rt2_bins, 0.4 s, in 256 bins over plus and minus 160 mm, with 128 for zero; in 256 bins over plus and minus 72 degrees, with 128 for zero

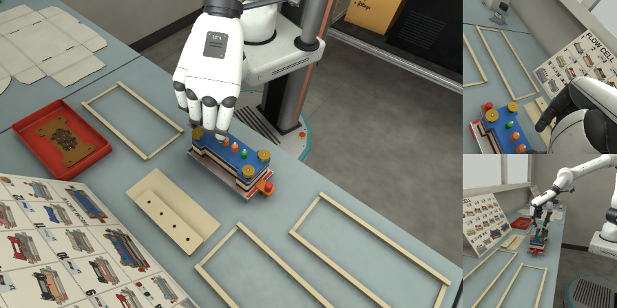R 446 442 146, 1 -1 -100, 68 73 -1, 18, tips 21 39 177, 22 94 178, 9 62 105, -14 57 94, -30 56 84. Base. Camera 632 753 561, -32 -48 -82, -85 53 2

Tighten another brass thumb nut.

0 113 149 128 128 128 167 222 128 128 128 128 128 128 128 128 128 128 128 128 128 128 128 128 128 128
